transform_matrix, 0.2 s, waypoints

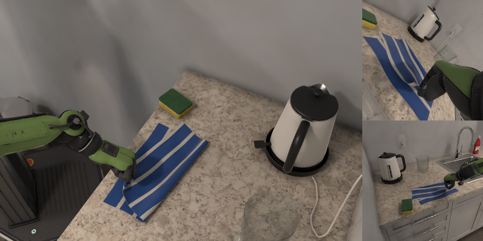R 346 -470 39, 4 -19 -98, 90 -41 12, 0, tips 16 39 123, 17 53 125, 7 45 63, -10 43 56. Camera 327 -1035 951, 18 60 -78, 96 -29 0
matrix: 0.428 0.903 0.045 0.346 0.891 -0.413 -0.190 -0.470 -0.153 0.121 -0.981 0.039; gripper: 0.000; thumb: 0.016 0.039 0.123; index: 0.017 0.053 0.125; middle: 0.007 0.045 0.063; ring: -0.010 0.043 0.056

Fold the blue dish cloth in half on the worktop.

matrix: 0.329 0.944 -0.004 0.332 0.924 -0.323 -0.203 -0.484 -0.193 0.063 -0.979 0.037; thumb: 0.017 0.050 0.119; index: 0.019 0.042 0.120
